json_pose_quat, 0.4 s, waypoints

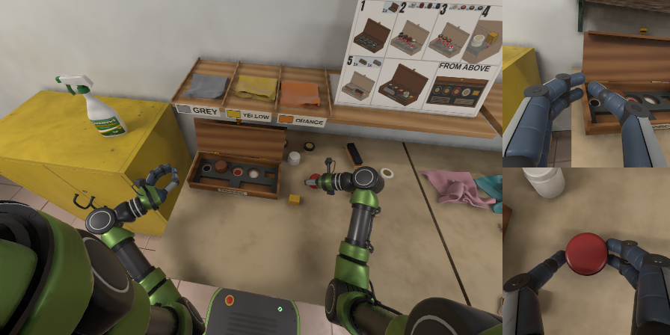R 587 -191 836, 55 15 -82, 26 -96 0, 49, tips 0 -33 145, 12 33 147, -12 33 147. L 467 347 966, 99 -14 -9, -14 -99 0, 4, tips 0 11 145, 12 -10 146, -12 -10 147. Base. Camera 106 11 1531, 59 9 -80, 14 -99 0
{"right": {"position": [0.587, -0.191, 0.836], "rotation": [0.041, -0.945, -0.127, -0.298], "gripper": 0.049, "thumb": [0.000, -0.033, 0.145], "index": [0.012, 0.033, 0.147], "middle": [-0.012, 0.033, 0.147]}, "left": {"position": [0.467, 0.347, 0.966], "rotation": [0.047, 0.735, -0.053, 0.675], "gripper": 0.004, "thumb": [0.000, 0.011, 0.145], "index": [0.012, -0.010, 0.146], "middle": [-0.012, -0.010, 0.147]}, "base": [0.000, 0.000, 0.000]}

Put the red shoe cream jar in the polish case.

{"right": {"position": [0.587, -0.189, 0.871], "gripper": 0.032, "thumb": [0.000, -0.019, 0.142], "index": [0.012, 0.022, 0.145], "middle": [-0.012, 0.022, 0.145]}, "left": {"middle": [-0.012, -0.010, 0.146]}}
